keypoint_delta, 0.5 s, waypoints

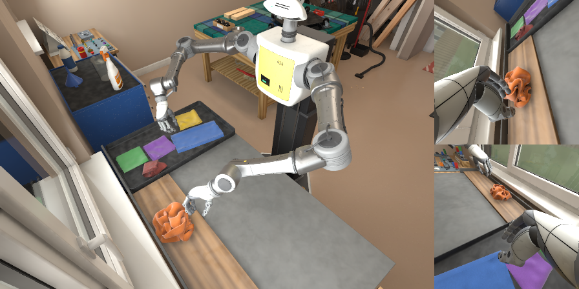R -295 891 1016, 39 92 -5, -30 8 -95, 29, tips 15 27 134, 24 72 136, 6 72 136, -11 72 131. L -135 896 508, -16 93 -32, 91 0 -42, 32, tips 15 -27 135, 24 -75 136, 6 -75 135, -11 -75 132. Base. Camera 1061, -5 72 70, 100 7 0

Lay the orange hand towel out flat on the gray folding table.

R587516507547454386517446413t501503501i500499500m500499500r500499500 L459552497451485477468485502t500500500
